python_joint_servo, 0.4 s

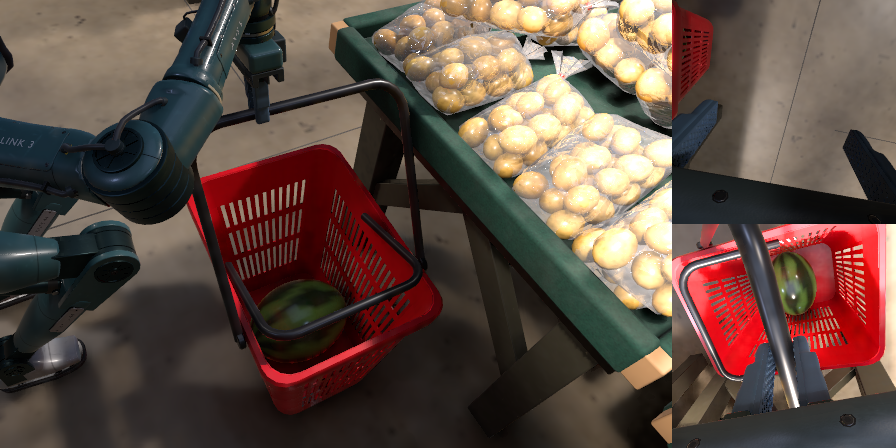R joints 105 50 -85 96 95 -110 50, 467 -279 765, 1 -14 -99, 5 99 -14, 18. L joints 121 40 -93 93 115 -105 56, 441 182 839, 0 0 -100, 0 100 0, 110. Torso joints 59. Camera 222 -820 1271, 38 47 -79, 86 -50 11
right.servo_j([1.829, 0.868, -1.485, 1.682, 1.663, -1.928, 0.865])
right.gripper.move(0.018)
left.servo_j([2.113, 0.693, -1.629, 1.629, 2.012, -1.830, 0.983])
left.gripper.move(0.110)
torso.move(0.059)

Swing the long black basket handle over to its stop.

right.servo_j([1.855, 0.917, -1.471, 1.657, 1.661, -1.976, 0.797])
right.gripper.move(0.014)
left.servo_j([2.113, 0.693, -1.628, 1.630, 2.012, -1.830, 0.984])
